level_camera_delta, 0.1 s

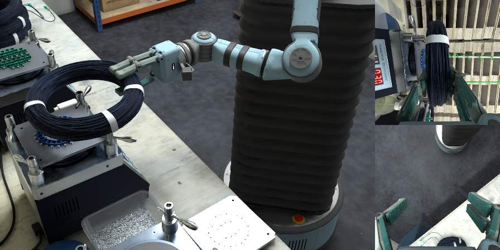R -141 566 1627, 0 100 0, -20 0 -98, 120. L -152 567 861, -80 2 -60, -2 -100 -1, 39. Camera 852, -1 63 78, 100 1 0

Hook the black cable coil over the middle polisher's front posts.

R501500501500500500500 L501497501498500502490
